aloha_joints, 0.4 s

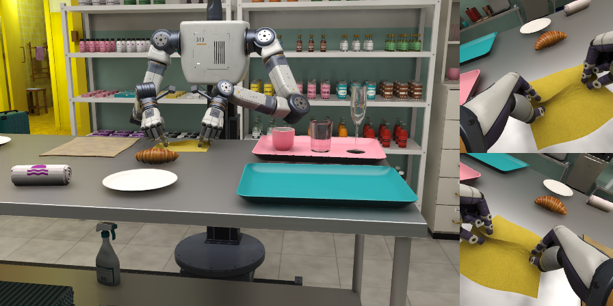R joints 14 16 -18 111 28 -78 24, 523 -97 915, -6 34 -94, 99 16 0, 0, tips 15 36 125, 17 53 126, 6 43 75, -10 40 66, -22 39 59. L joints 30 27 -54 115 12 -80 77, 503 32 915, 5 -34 -94, -99 -17 1, 7, tips 16 -27 124, 16 -56 126, 6 -44 74, -10 -40 66, -21 -39 60. Torso joints 770. Base. Camera 2134 417 1288, -96 -16 -24, -17 99 -1
[0.522, 0.463, -0.942, 2.016, 0.207, -1.393, 1.350, 0.08, 0.016, -0.027, 0.124, 0.016, -0.056, 0.126, 0.006, -0.044, 0.074, -0.010, -0.040, 0.066, -0.021, -0.039, 0.060, 0.247, 0.272, -0.312, 1.941, 0.481, -1.359, 0.412, 0.00, 0.015, 0.036, 0.125, 0.017, 0.053, 0.126, 0.006, 0.043, 0.075, -0.010, 0.040, 0.066, -0.022, 0.039, 0.059, 0.770, 0.000, 0.000, 0.000]

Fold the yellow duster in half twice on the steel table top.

[0.519, 0.463, -0.946, 2.013, 0.206, -1.394, 1.350, 0.02, 0.015, -0.029, 0.124, 0.017, -0.050, 0.125, 0.006, -0.044, 0.075, -0.010, -0.040, 0.065, -0.021, -0.038, 0.060, 0.245, 0.273, -0.313, 1.935, 0.482, -1.358, 0.409, 0.00, 0.017, 0.057, 0.117, 0.021, 0.031, 0.117, 0.006, 0.043, 0.072, -0.010, 0.040, 0.063, -0.021, 0.039, 0.057, 0.770, 0.000, 0.000, 0.000]
